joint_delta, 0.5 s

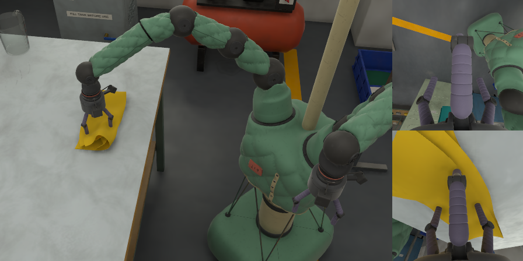R joints 26 38 3 70 -21 61 -62, 574 -492 831, 0 0 -100, 70 -71 0, 87. L joints 3 -2 -9 119 -21 72 4, 369 302 1045, 0 0 -100, 0 -100 0, 102. Torso joints 95. Camera 1048 569 2027, -46 -50 -73, -77 64 4

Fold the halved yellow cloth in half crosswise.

R489487488492506535497492 L500499500500500500500500
